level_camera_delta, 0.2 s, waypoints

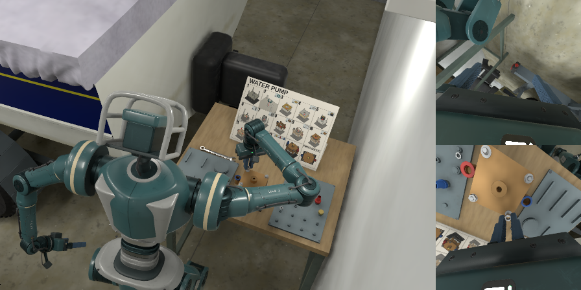R 201 1343 1171, 0 100 0, -95 0 -32, 12. L -522 1726 1025, 61 64 46, -79 46 41, 110. Base. Camera 2283, 4 72 69, 100 -6 0

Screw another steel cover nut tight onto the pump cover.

R500502500500500500496 L500500500
